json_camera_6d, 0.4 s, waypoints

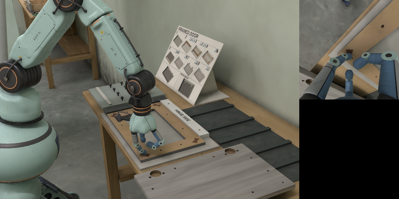R -18 177 1258, 4 91 42, 79 -29 54, 9, tips 0 0 147, 16 9 108, -16 9 108. Base. Camera 699, -5 -91 -41
{"arm": {"position": [-0.018, 0.177, 1.258], "rotation": [-0.611, -0.309, 0.729, 0.790, -0.289, 0.541], "gripper": 0.009, "thumb": [0.000, 0.000, 0.147], "index": [0.016, 0.009, 0.108], "middle": [-0.016, 0.009, 0.108]}, "base": [0.000, 0.000, 0.000]}

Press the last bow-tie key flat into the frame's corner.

{"arm": {"position": [-0.017, 0.182, 1.260], "rotation": [-0.611, -0.309, 0.729, 0.790, -0.289, 0.541], "gripper": 0.009, "thumb": [0.000, 0.000, 0.147], "index": [0.016, 0.009, 0.108], "middle": [-0.016, 0.010, 0.108]}, "base": [0.000, 0.000, 0.000]}
